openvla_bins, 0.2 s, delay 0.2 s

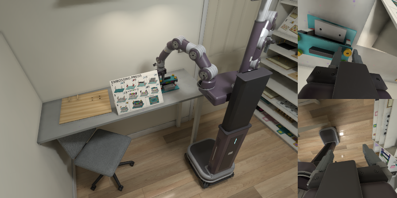R 984 -411 1588, 6 76 65, 94 -26 22, 94. L 113 -176 1710, 5 76 65, -90 32 -30, 35. Base. Camera 1094, -5 -76 -65

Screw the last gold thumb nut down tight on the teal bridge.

128 128 128 128 128 128 254 128 128 128 128 128 128 78 128 128 128
